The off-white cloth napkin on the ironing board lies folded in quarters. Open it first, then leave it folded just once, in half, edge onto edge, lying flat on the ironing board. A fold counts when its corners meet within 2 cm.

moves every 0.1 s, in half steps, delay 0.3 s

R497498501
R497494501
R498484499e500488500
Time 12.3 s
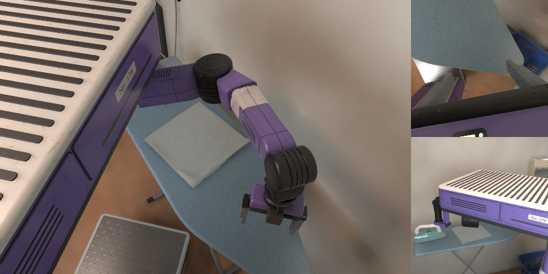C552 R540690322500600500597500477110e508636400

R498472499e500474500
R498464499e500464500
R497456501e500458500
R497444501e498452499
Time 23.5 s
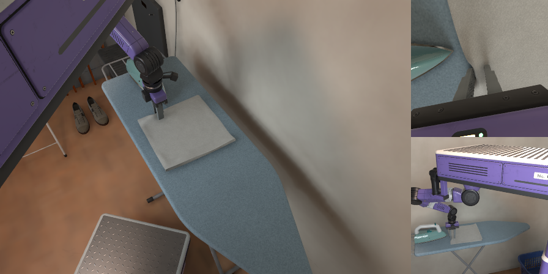C552 R454731452500600501552501415022e396615490

R480468475499500502500
R460478469498500503500
R448494466498500503500
R447508468498500503500
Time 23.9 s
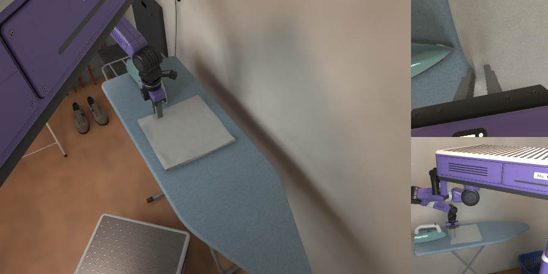C552 R454728451500600501552501415022e395613490

R455520473e469526489
R467522478e464538486
R483512486e473528490
R496502495e491510496
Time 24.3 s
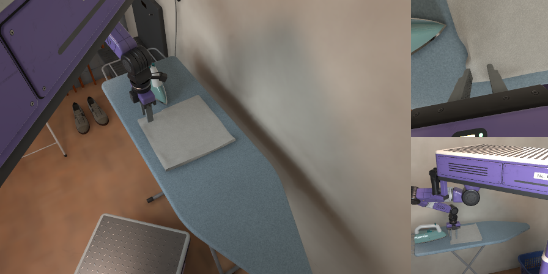C552 R444726444498600500552501415033e389612489

Re501504498
hold
hold
R499500502e487510494
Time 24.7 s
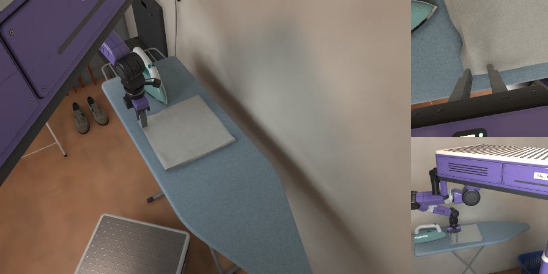C552 R439729441497600499552501415033e383617487

R496504502501500498500e476516489
R496506502502500497500e468520486
R497506501501500496500e468520484
R498506499e481514490
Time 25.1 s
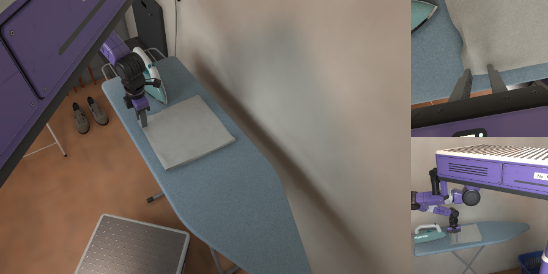C552 R439730442497600499552501415033e381619485

R500506500e496510495
R501508498
R501508498
R500508500
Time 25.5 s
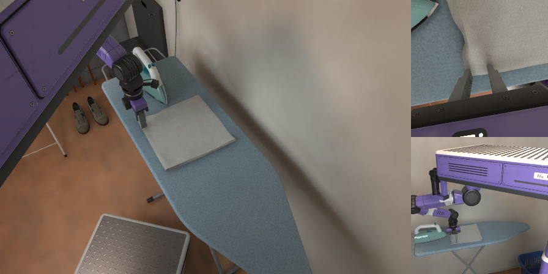C552 R438732442500600500552500415033e376622483

R501498498
hold
hold
hold
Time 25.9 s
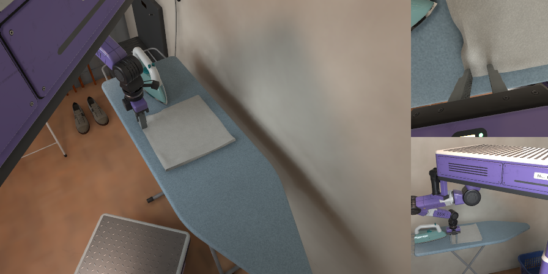C552 R438733442500600500552500415033e376623483

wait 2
R499498497501502498490
R499498494501502498490
R501500496500500500490
R502500497500500500490
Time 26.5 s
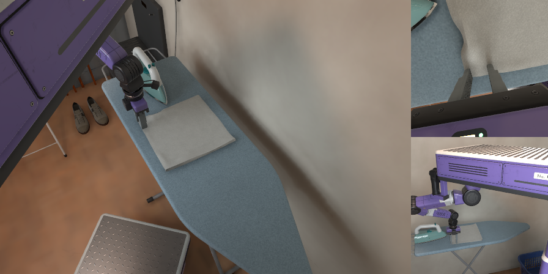C552 R438732442500600500552500415033e376623483

R502498497500500500490
R502498497500500500490
R502500497502500501493
R502500497502500501493
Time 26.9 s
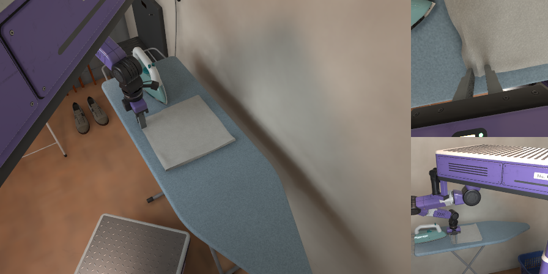C552 R438732442500600500552500414020e376623483

R502500497
R503496495497500501495
R504482493496500507500
R508464496492500512500
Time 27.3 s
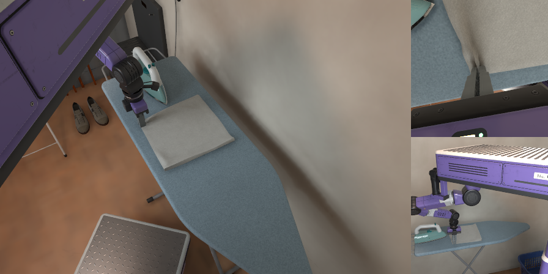C552 R439732441500600501552501414004e377624483

R514448493489500517500
R518442488488500518500
R524442482491500518500e565466521
R528444480490500515500e559474515
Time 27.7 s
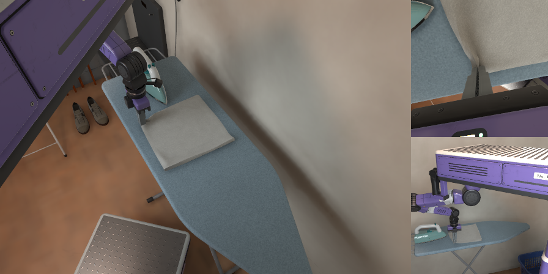C552 R440727440494600496552500415003e381621486

R525454483492500512500
R519466489496500507500
R510482492498500503500
hold
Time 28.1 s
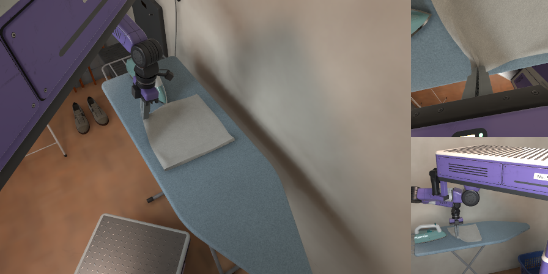C552 R445715437482598489552500414003e395613490

hold
hold
R492514504501500498500
R485532509502500497500
R478544512502500494500
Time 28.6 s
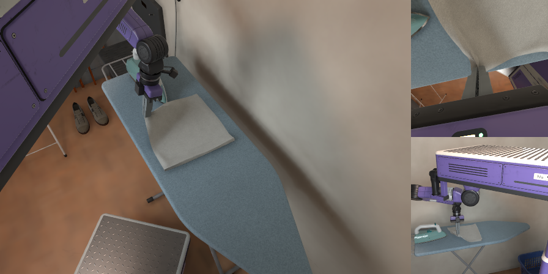C552 R447712436479597488552500414003e400610491

R477548513503500495500
R481542511503500495500
R486534507503500495500
R488528507
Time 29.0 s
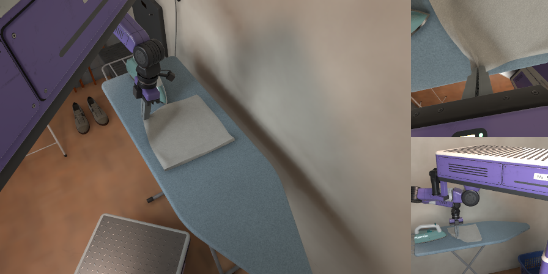C552 R444718437482598489552500414003e395614490

R491524506501500498531
R495514504
R498504503
hold
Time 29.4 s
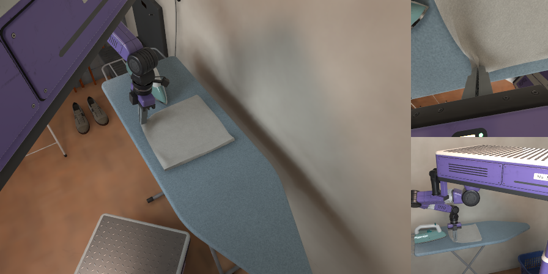C552 R440727440485598490552500414003e390618488

R497498501
hold
hold
R501498498
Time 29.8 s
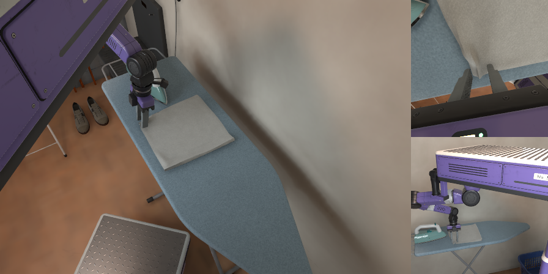C552 R439729441485598491552500414034e389619488

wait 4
R501496498
hold
hold
hold
R505486484
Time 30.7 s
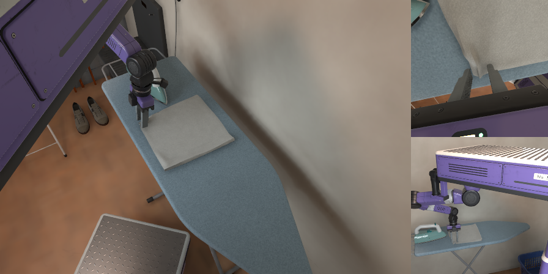C552 R439729441485598491552500414034e388619488

R513478470501500498500
R522486459e527524503
R524500456501500498500e533540500
R517514466504500498500e524542499
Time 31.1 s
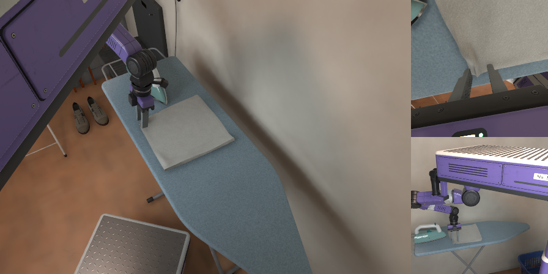C552 R441727438485599491552500414034e390619488

R510522481503500495500
R505514492
R501502496501500498500
hold
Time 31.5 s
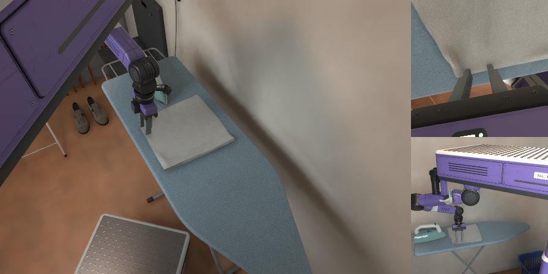C552 R444729431487599492552500414034e395626488

R500498500
hold
hold
R500500500
R500502500
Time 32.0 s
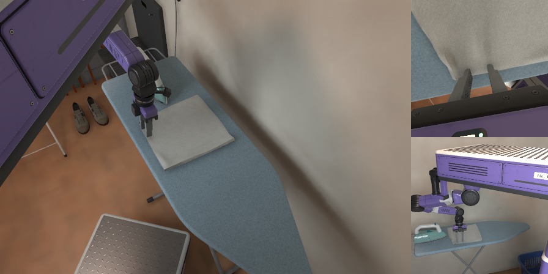C552 R445730430488599493552500414034e395628488

R500504500
R500508500
R501508498
R501508498
R500508500
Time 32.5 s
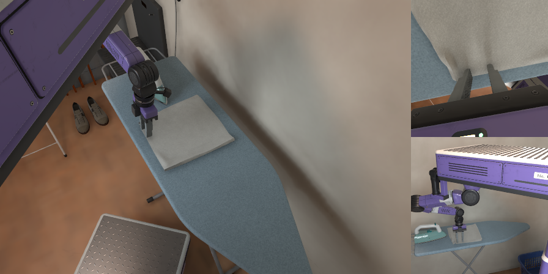C552 R444731431488599493552500414034e395629488

R501498498
hold
hold
hold
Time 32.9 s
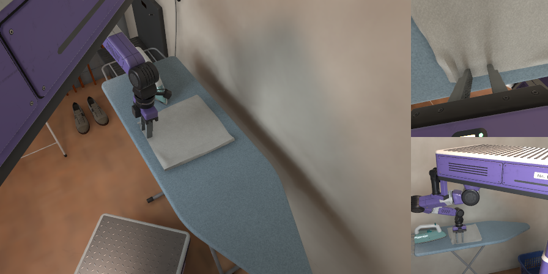C552 R444732431489599493552500414034e395630488

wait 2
R505498492499500502500
R509498482
R515500477
R516498475
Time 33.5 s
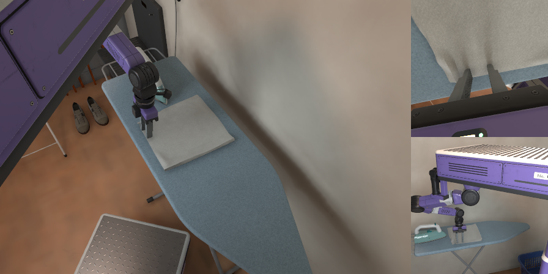C552 R445732430488599493552500414034e395630488

R515498477
R515500477
R514500478
R514498478
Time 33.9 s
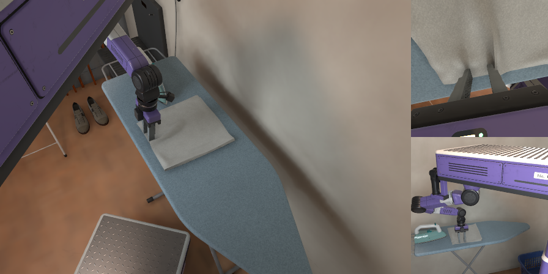C552 R447732426488599493552500415034e400633488

R515498477
R513496480
R503482495498498503500
R493470510497498505500e489478505
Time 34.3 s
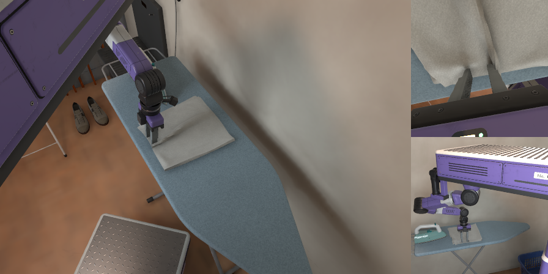C552 R450732422488599493552500414034e406637487

R480478530498500503500e467464507
R470492545e449460505
R471502543499500502500e450466503
R481504533
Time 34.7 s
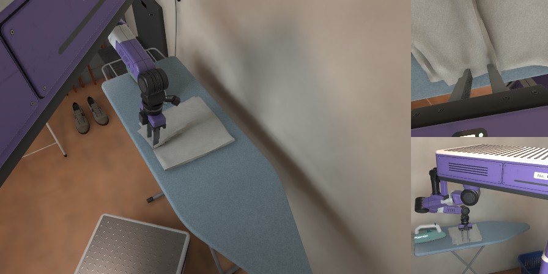C552 R451729420486599491553500415034e408636488

R491502518
hold
hold
hold
